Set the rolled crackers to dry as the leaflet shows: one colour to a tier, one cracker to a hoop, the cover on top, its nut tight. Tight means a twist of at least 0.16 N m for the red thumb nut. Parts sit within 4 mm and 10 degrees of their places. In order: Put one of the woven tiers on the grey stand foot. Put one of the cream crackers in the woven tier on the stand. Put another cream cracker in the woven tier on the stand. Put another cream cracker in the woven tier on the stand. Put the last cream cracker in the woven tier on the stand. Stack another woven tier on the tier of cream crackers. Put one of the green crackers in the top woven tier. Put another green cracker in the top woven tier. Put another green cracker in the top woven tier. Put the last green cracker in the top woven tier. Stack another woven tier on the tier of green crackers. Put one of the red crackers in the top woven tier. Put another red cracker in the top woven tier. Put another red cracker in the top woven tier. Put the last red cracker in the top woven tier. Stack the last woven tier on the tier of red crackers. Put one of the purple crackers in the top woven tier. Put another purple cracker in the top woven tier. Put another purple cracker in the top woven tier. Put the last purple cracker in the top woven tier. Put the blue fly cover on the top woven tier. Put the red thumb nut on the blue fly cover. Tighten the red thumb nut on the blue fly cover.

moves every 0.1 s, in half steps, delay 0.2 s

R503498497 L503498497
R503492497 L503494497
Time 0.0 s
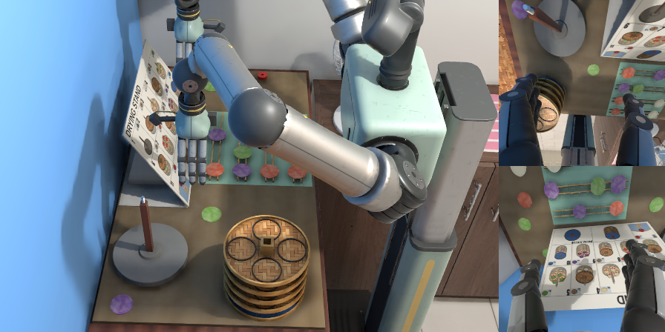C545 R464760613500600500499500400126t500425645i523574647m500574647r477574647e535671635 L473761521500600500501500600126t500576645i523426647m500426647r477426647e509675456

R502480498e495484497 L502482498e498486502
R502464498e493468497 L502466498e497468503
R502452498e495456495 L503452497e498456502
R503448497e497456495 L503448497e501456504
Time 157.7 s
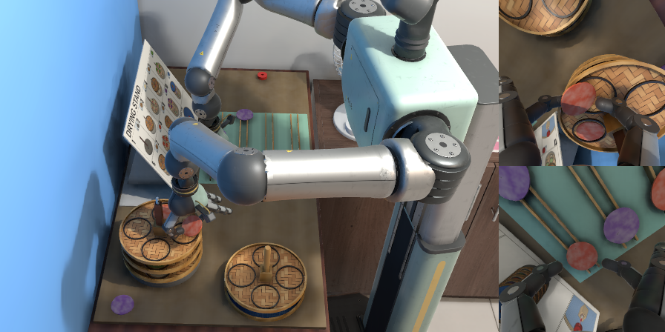C545 R481822576506600508581499441057t500462635i523602629m500537636r477603629e499707626 L471802500503600503421504438038t500528629i523399631m500473631r477398629e504696442

L504500500
Lm500498500
hold
hold
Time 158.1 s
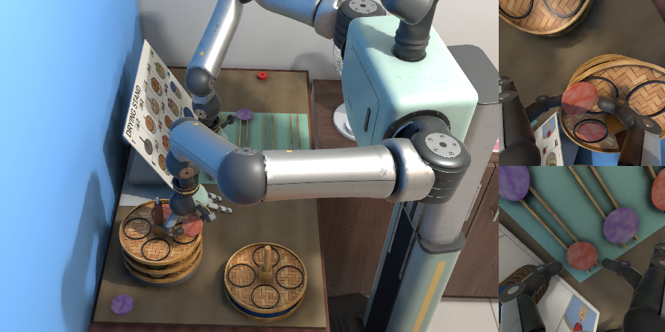C545 R481822576506600508581499441057t500462635i523602629m500537636r477603629e499707626 L471802500503600503421504438044t500532629i523399631m500469631r477398629e504696442

L506498500
L508496504
L508498504
hold
hold
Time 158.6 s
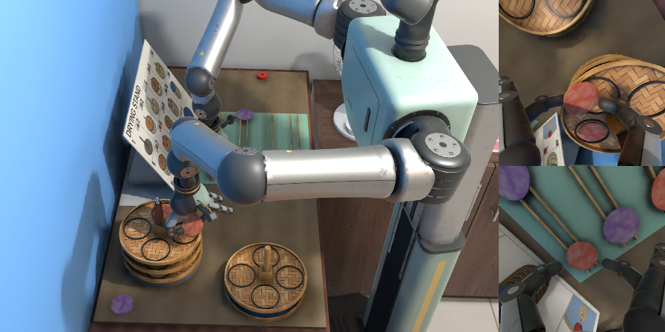C545 R481822576506600508581499441057t500462635i523602629m500537636r477603629e499707626 L472802501503600503421504438045t500532629i523399631m500469631r477398629e504696442

hold
hold
hold
L500496498502500498500t500502501m500498501
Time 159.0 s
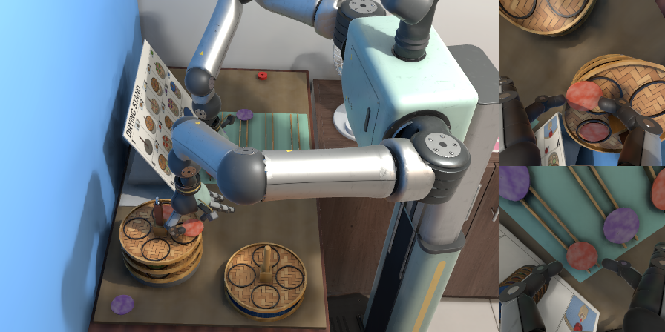C545 R481822576506600508581499441057t500462635i523602629m500537636r477603629e499707626 L472802501503600503421504438045t500532629i523399631m500469631r477398629e504696442

L498494496504500496500t500501500m500499500
L498492494506500494500t500504504m500496504
L500494496t500504505m500495505
L500496496502500498500m500496505
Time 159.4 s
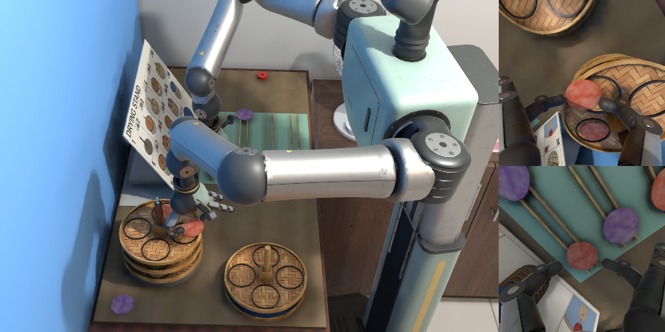C545 R481822576506600508581499441057t500462635i523602629m500537636r477603629e499707626 L472802501505600504422506438047t500533629i523399631m500468631r477398629e504696442

hold
hold
hold
hold
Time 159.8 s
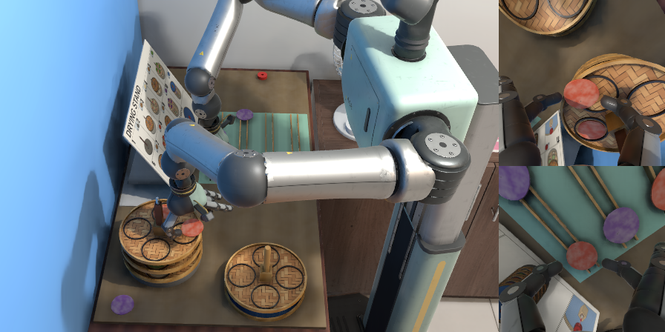C545 R481822576506600508581499441057t500462635i523602629m500537636r477603629e499707626 L471801500507600506422509438056t500537634i523399631m500463636r477398629e504696441

Lt500501500
hold
L504500498
L504502498t500500499m500501499
L504504498500500498500
L502504498t500498498i500499499m500502498
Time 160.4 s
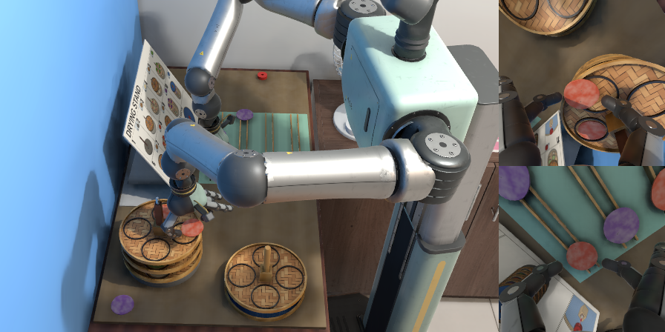C545 R481822576506600508581499441057t500462635i523602629m500537636r477603629e499707626 L471802500507600506422509439057t500538635i523399630m500463637r477398629e504696441

L504506498t500498499m500502500
L504508500t500497500i500501501m500505499r500504503
L504506498t500497500i500504503m500506499r500506505
Li500505504r500506505
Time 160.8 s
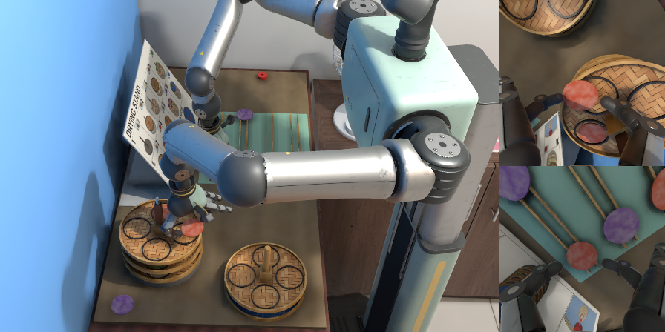C545 R481822576506600508581499441057t500462635i523602629m500537636r477603629e499707626 L471803500508600506422510439053t500536633i523399631m500466635r477398630e504697442

Li500505504m500502499r500506505
Lt500498500i500506505m500502499r500506505
L504504500i500506504r500507505
Lt500498499i500504503m500503498
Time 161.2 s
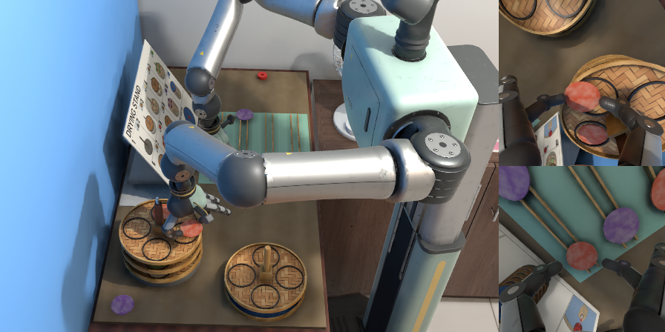C545 R481822576506600508581499441057t500462635i523602629m500537636r477603629e499707626 L471803500508600506422510439047t500534632i523405635m500470634r477405635e504697442

Li500502501r500502501
Li500503502m500503498r500502501
L504500498t500497499i500502501r500503502
L504498498i500503501r500504502
L504494498
